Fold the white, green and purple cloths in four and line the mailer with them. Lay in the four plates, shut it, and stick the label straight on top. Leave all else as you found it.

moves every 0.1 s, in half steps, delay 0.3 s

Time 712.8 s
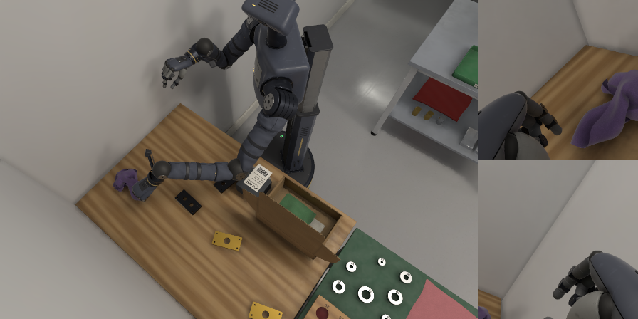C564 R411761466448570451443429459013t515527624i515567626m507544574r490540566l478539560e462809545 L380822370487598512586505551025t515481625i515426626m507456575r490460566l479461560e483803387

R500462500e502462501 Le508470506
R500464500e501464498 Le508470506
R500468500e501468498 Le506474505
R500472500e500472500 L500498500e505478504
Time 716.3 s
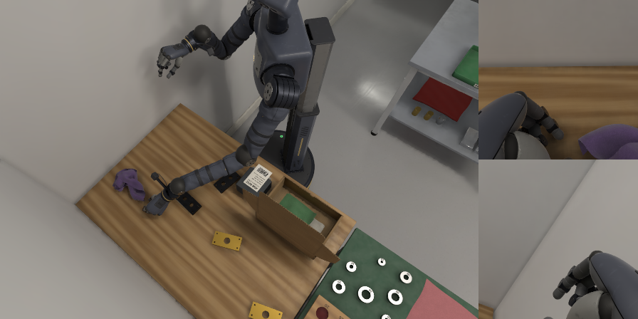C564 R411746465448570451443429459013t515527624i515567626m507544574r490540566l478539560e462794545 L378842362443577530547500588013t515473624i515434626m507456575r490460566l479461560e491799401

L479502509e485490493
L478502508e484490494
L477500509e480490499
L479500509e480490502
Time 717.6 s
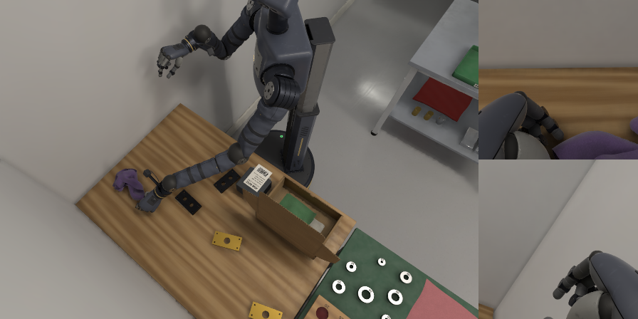C564 R411746465448570451443429459013t515527624i515567626m507544574r490540566l478539560e462794545 L370843366443577530547500588011t515472625i515435626m507456575r490460566l479461560e483795401

Lt501495500i501506500
Lt500495500i500506500
Lt500495500i501506500
Lt500495500i501506499
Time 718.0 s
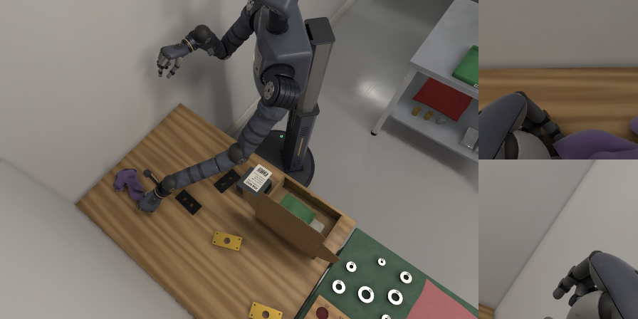C564 R411746465448570451443429459013t515527624i515567626m507544574r490540566l478539560e462794545 L370843366443577530547500588000t515465625i516443626m507456575r490460566l479461560e483795401

Lt500495500i501507498
Lt500493499
Lt500493499i500502499
Lt501491497i502508497m500500499l500500499
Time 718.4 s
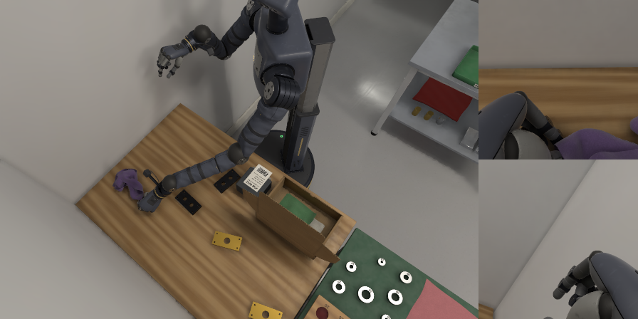C564 R411746466448570451443429459013t515527624i515567626m507544574r490540566l478539560e462794545 L370843366443577530547500588000t515462625i517448626m507456575r490460566l479461560e483795401

Lt502486494i503515494m500500497r500500497l500500497
Lt502482493i503520492
Lm500500497r500500497l501500497
Lm500500497r500500497l501499498
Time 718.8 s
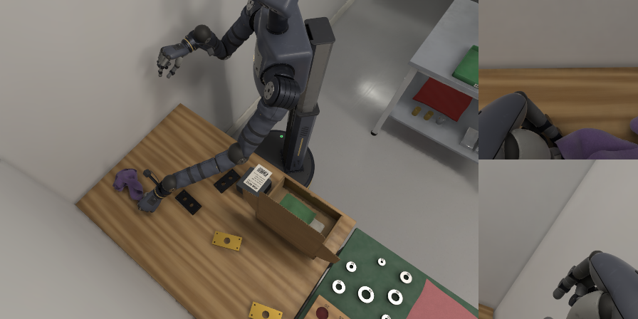C564 R411746466448570451443429459013t515527624i515567626m507544574r490540566l478539560e462794545 L370843366443577530547500588000t515460625i517446626m507456573r490460565l479461559e483795401

Li500519492m500500497l501499498
Lm500500497r500500497l500500498
Lm500500497l500500498
Lm500500497r500499497l500500498
Lm500500497l500499498
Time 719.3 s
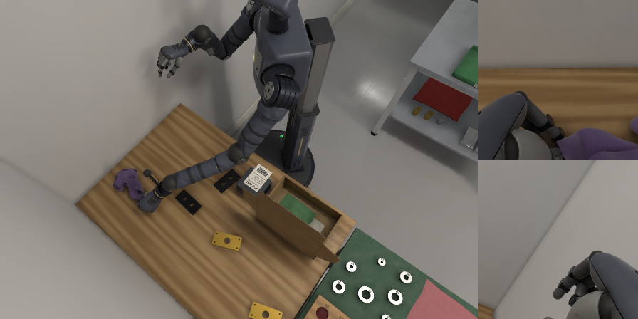C564 R411746466448570451443429459013t515527624i515567626m507544574r490540566l478539560e462794545 L370843366443577530547500588000t516461625i518447626m507456568r490460560l479460555e483795401

Lm500500497
Lm500499498r499499499l500499499
Lm500499498l500499499
Lr500499499
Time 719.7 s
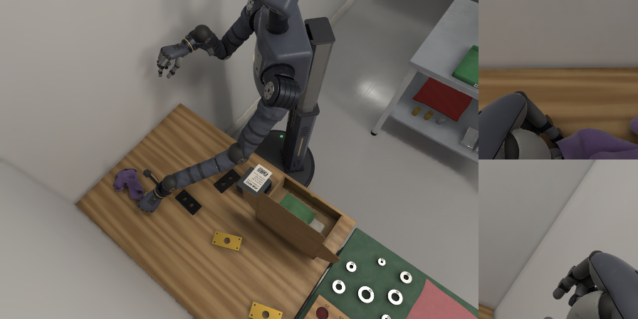C564 R411746466448570451443429459013t515527624i515567626m507544574r490540566l478539560e462794545 L370843366443577530547500588000t515460625i517447626m507456564r490459557l478459552e483795401

Lr500499499
Lr500498499
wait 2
L503494500502500501500
L505486497502500504500
L509470492502502504500
L512456492502506504500
L513452498502508504500
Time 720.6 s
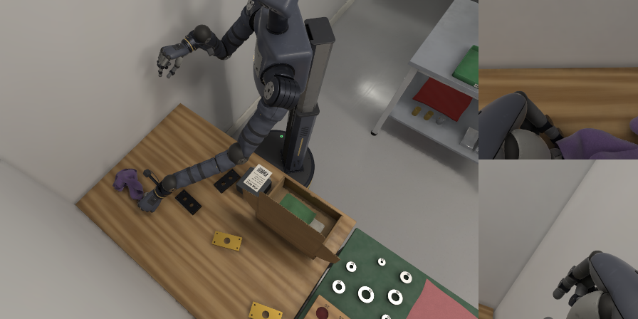C564 R410746466448570451443429459013t515527624i515567626m507544574r490540566l478539560e462794545 L370842366443576531547500588000t515460625i517447626m507455563r490457556l478458551e484795400

L511452499502508501500
L508450499500508500500
L507448501500508500500
L506448502500508500500
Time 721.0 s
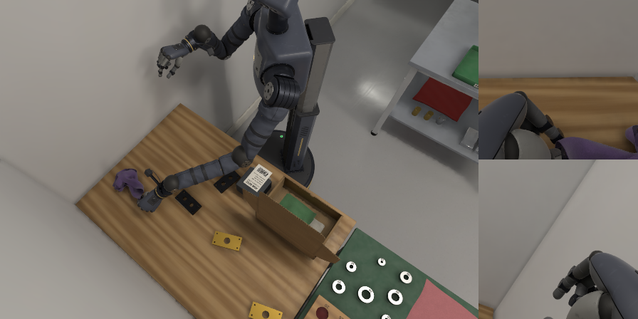C564 R411746465448570451443429459013t515527624i515567626m507544574r490540566l478539560e462794545 L372833365442574534550500586000t515461625i517447626m507455563r490457556l478458551e489796397

L506448505500510500500
L508446506500510500500
L509446508502510501500
L506446508502510501500
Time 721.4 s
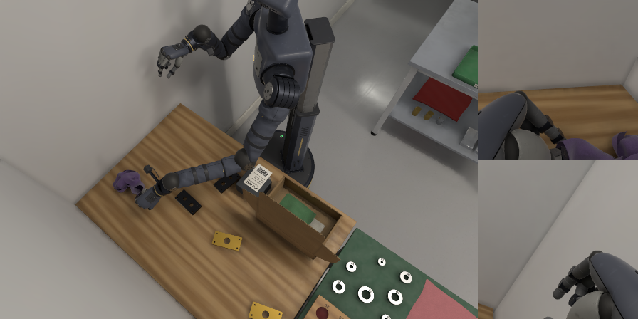C564 R411746465448570451443429459013t515527624i515567626m507544574r490540566l478539560e462794545 L374822365444574537555500583000t515461625i517447626m507455563r490457556l478458551e491796393

L505446507500510500500e502488473
L505446507498510499500
L506448508497512500500
L507448511497512500500
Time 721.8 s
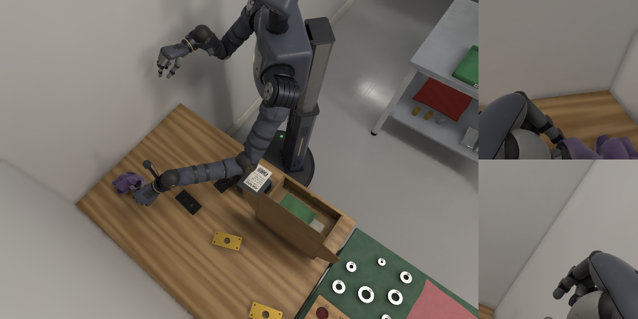C564 R411746466448570451443429459013t515527624i515567626m507544574r490540566l478539560e462794545 L376810367447574541561500579000t515461625i517447626m507455563r490457556l478458551e492794389

L507448511497512500500
L504448511496512502500
L502448510494512500500
L501448511494512500500
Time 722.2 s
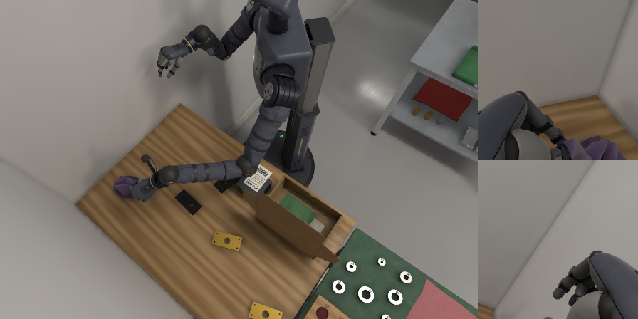C564 R411746465448570451443429459013t515527624i515567626m507544574r490540566l478539560e462794545 L377799369450575544567502574000t516461625i517447626m507455563r490457556l478458551e491791385

L501448514494512500500
L501450514493514502500
L501454514493514502500
L499466510494508500500
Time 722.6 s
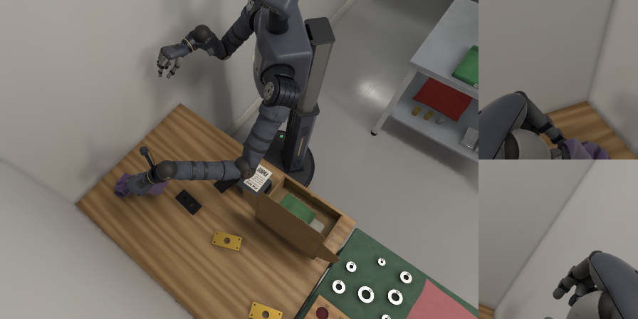C564 R411746465448570451443429459013t515527624i515567626m507544574r490540566l478539560e462794545 L378788371454576545574505568000t516461625i517447626m507455563r490457556l478458551e489788381

L500480506497506500500
L500490503
hold
hold
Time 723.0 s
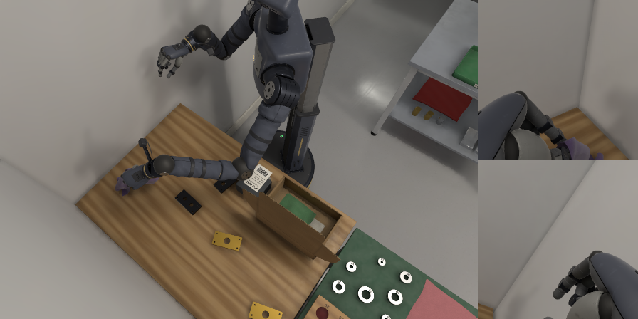C564 R411746465448570451443429459013t515527624i515567626m507544574r490540566l478539560e462794545 L378780374456578545579509561000t516461625i517447626m507455563r490457556l478458551e487785379

hold
hold
hold
hold
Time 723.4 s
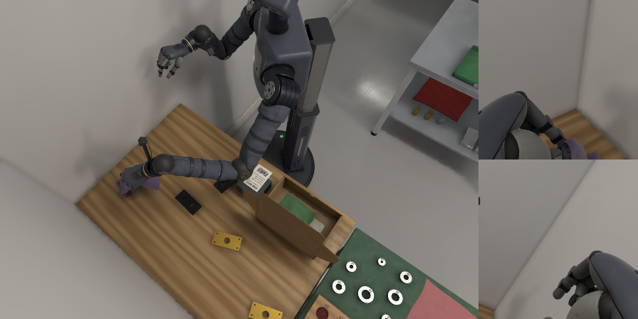C564 R411746465448570451443429459013t515527624i515567626m507544574r490540566l478539560e462794545 L378779374457578545579509560000t516461625i517447626m507455563r490457556l478458551e487785379

hold
hold
hold
hold
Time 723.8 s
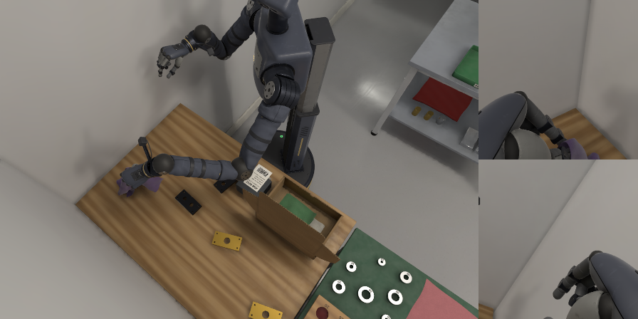C564 R411746465448570451443429459013t515527624i515567626m507544574r490540566l478539560e462794545 L378779374457578545579509560000t516461625i517447626m507455563r490457556l478458551e487785379

hold
hold
hold
hold
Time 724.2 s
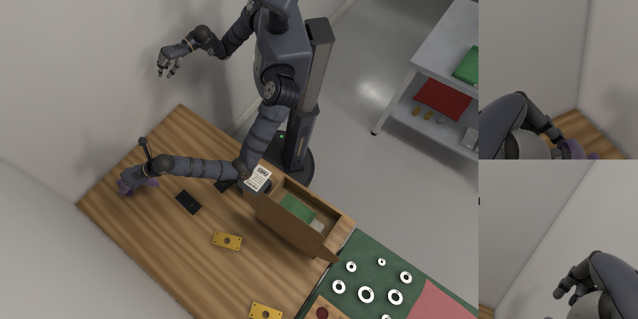C564 R411746465448570451443429459013t515527624i515567626m507544574r490540566l478539560e462794545 L378779374457578545579509560000t516461625i517447626m507455563r490457556l478458551e487785379

hold
hold
hold
hold
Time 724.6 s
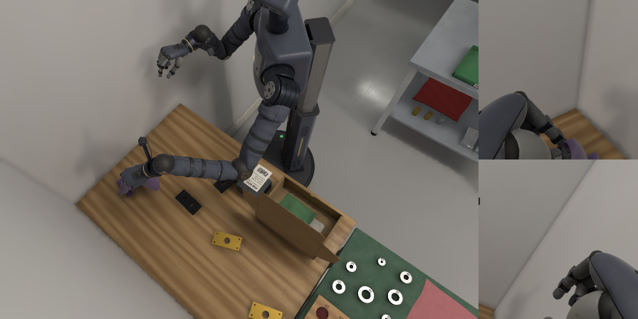C564 R411746465448570451443429459013t515527624i515567626m507544574r490540566l478539560e462794545 L378779374457578545579509560000t516461625i517447626m507455563r490457556l478458551e487785379

hold
hold
hold
hold
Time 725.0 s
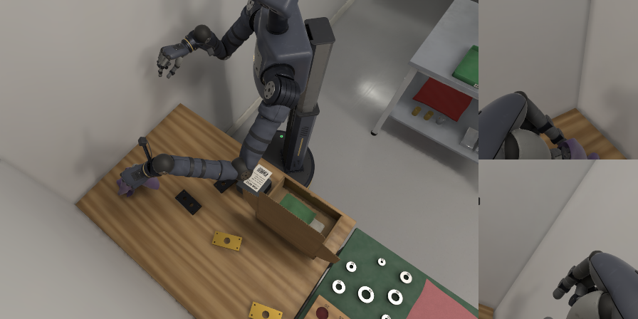C564 R411746465448570451443429459013t515527624i515567626m507544574r490540566l478539560e462794545 L378779374457578545579509560000t516461625i517447626m507455563r490457556l478458551e487785379

hold
hold
hold
hold
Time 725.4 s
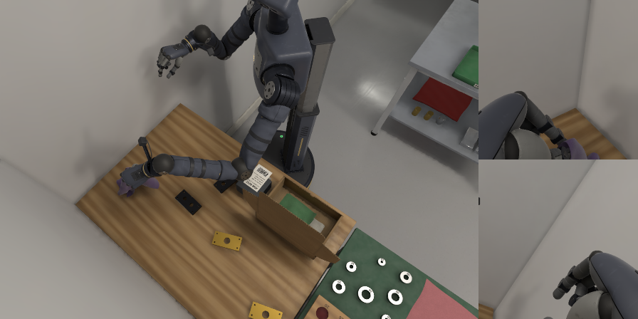C564 R411746465448570451443429459013t515527624i515567626m507544574r490540566l478539560e462794545 L378779374457578545579509560000t516461625i517447626m507455563r490457556l478458551e487785379

hold
hold
hold
hold
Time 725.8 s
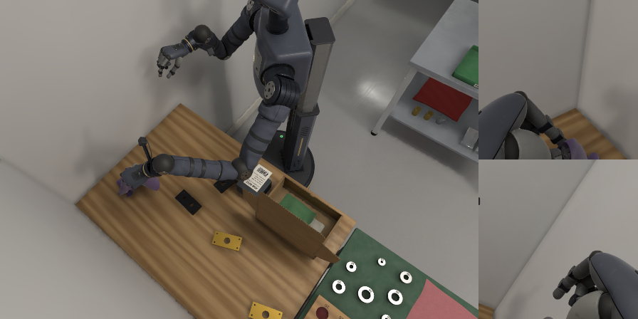C564 R411746465448570451443429459013t515527624i515567626m507544574r490540566l478539560e462794545 L378779374457578545579509560000t516461625i517447626m507455563r490457556l478458551e487785379

hold
hold
hold
hold
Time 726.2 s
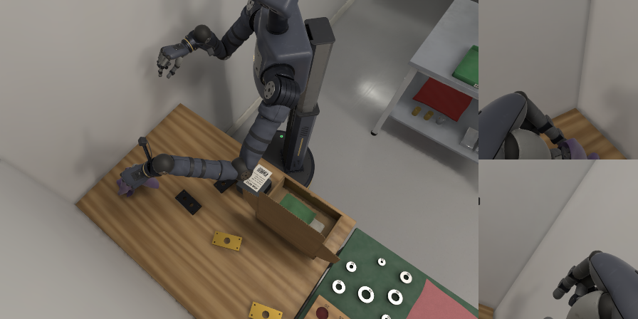C564 R411746465448570451443429459013t515527624i515567626m507544574r490540566l478539560e462794545 L378779374457578545579509560000t516461625i517447626m507455563r490457556l478458551e487785379

hold
hold
hold
R500492500e500492500 L499492502e499492502
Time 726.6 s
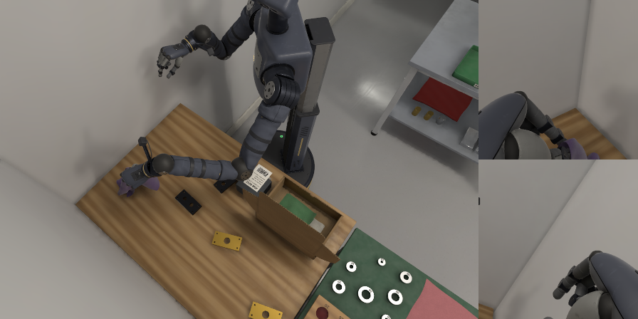C564 R411746465448570451443429459013t515527624i515567626m507544574r490540566l478539560e462794545 L378779374457578545579509560000t516461625i517447626m507455563r490457556l478458551e487785379

R500478500e500478500 L499478502e499478502
R502462501e500464500 L502464501e500464500
R502452501e494454498 L503452500e498456499
R502448501e493452496 L503448500e497454497
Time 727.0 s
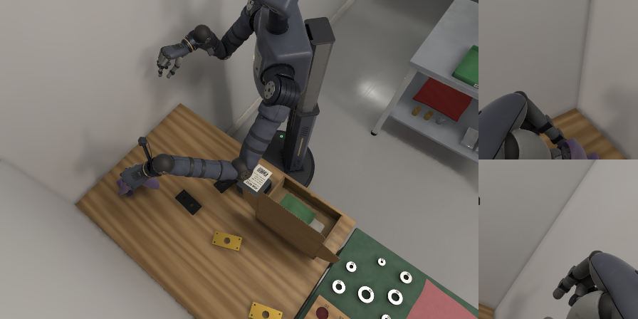C564 R410745465448570451443429459013t515527624i515567626m507544574r490540566l478539560e462792545 L378778374457578545579509560000t516461625i517447626m507455563r490457556l478458551e487783379

R500452500e495456496 L500452500e497454497
R500458500e500458500 L499460502e500458500
R500460500e502460501 L500460500e500458500
R500460500e502458501 L500458500e500458500
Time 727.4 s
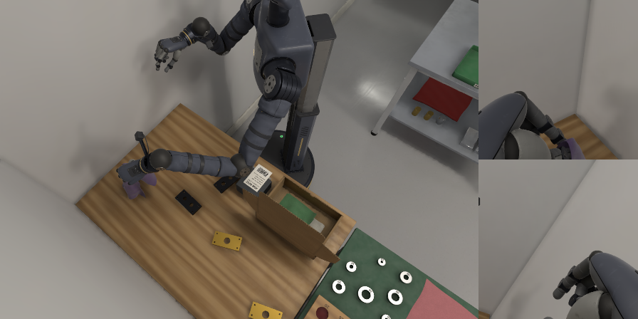C564 R411734466448570451443429459013t515527624i515567626m507544574r490540566l478539560e460782544 L378767374457578545579509560000t516461625i517447626m507455563r490457556l478458551e486773379

R500458500e502458501 L500458500e500458500
R502462501e506460502 L502462501e502460501
R502474501e510470506 L502474501e503466503
R500490500
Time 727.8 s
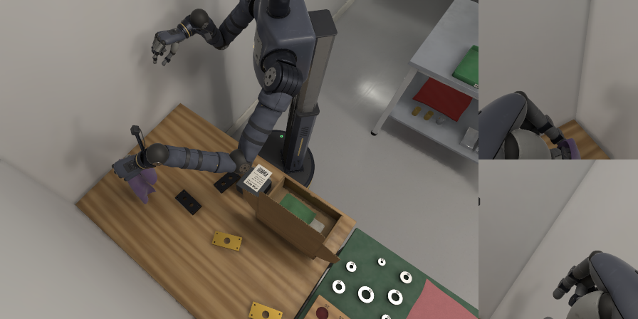C564 R411725465448570451443429459013t515527624i515567626m507544574r490540566l478539560e460773545 L378758374457578545579509560000t516461625i517447626m507455563r490457556l478458551e486764379

hold
hold
hold
hold
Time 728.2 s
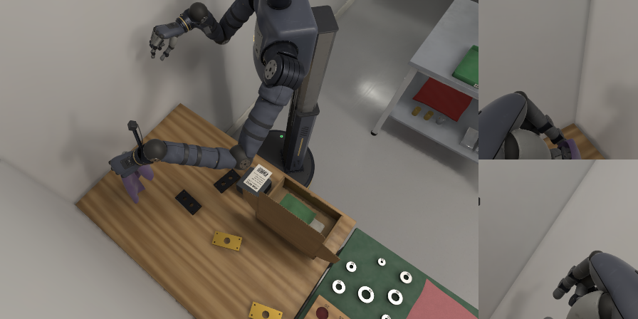C564 R411721466448570451443429459013t515527624i515567626m507544574r490540566l478539560e462769545 L378754374457578545579509560000t516461625i517447626m507455563r490457556l478458551e487760379

hold
hold
hold
L503492500
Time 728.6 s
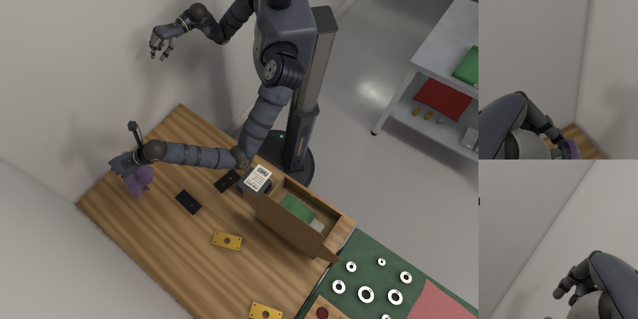C564 R410721465448570451443429459013t515527624i515567626m507544574r490540566l478539560e462769545 L378754374457578545579509560000t516461625i517447626m507455563r490457556l478458551e487760379

L509482502497504500500
L519466503496510502500
L527454502496514502500
L530448502495516503500
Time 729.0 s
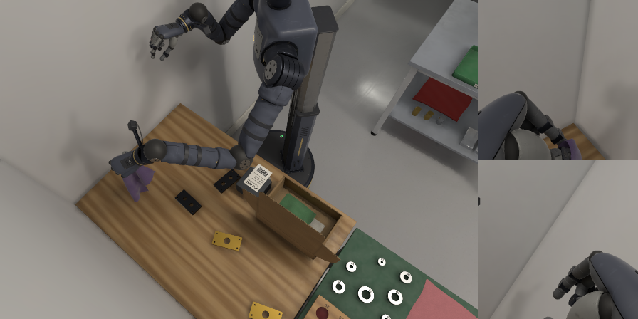C564 R410721465448570451443429459013t515527624i515567626m507544574r490540566l478539560e462769545 L378753374457578545579509560000t516461625i517447626m507455563r490457556l478458551e487760378

L530446502496516505500
L527444502496516505500
L526444503495518503500
L526444503495518503500
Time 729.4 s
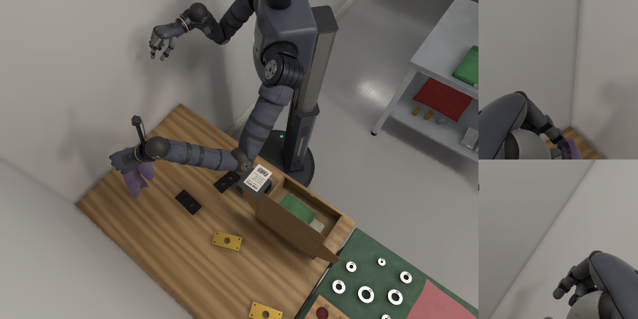C564 R411721465448570451443429459013t515527624i515567626m507544574r490540566l478539560e462769545 L384743375460579546585513551000t516461625i517447626m507455563r490457556l478458551e488757373

L527444505495516503500
L529444503495516503500
L527448502497516503500
L519462503497512503500
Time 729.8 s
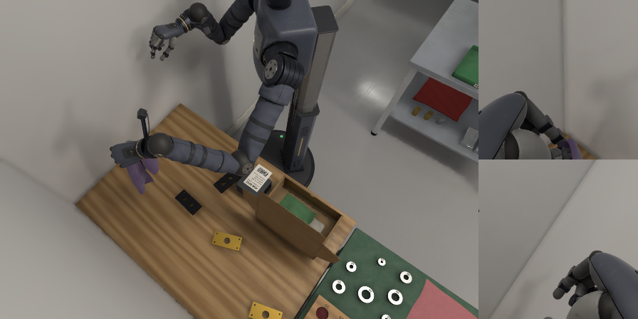C564 R410721465448570451443429459013t515527624i515567626m507544574r490540566l478539560e462769545 L390731375463580548590517540000t516461625i517448626m507455563r490457556l478458551e488752369

L512478502
L506490502500502500500
L502496501500502500500
hold
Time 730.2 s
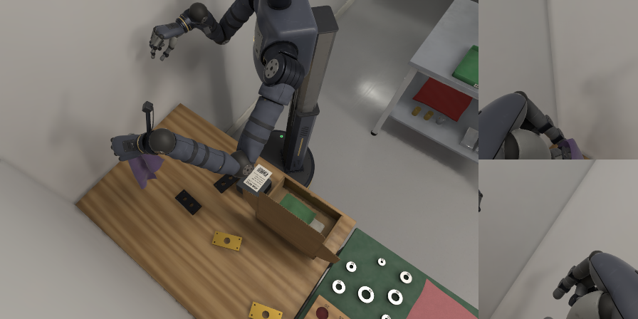C564 R411721465448570451443429459013t515527624i515567626m507544574r490540566l478539560e462769545 L395722376466580549593521531000t516461625i517448626m507455563r490457556l478458551e488748366

hold
hold
B499500500
B491500500
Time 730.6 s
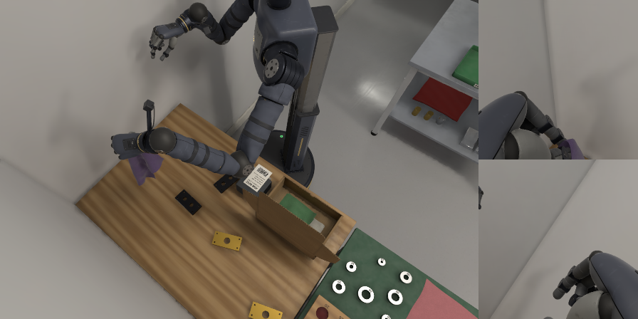C564 R411721465448570451443429459013t515527624i515567626m507544574r490540566l478539560e462769545 L395721376467580549593521530000t516461625i517448626m507455563r490457556l478458551e488748366

B479500500
B466500501
B455500501
B446500501
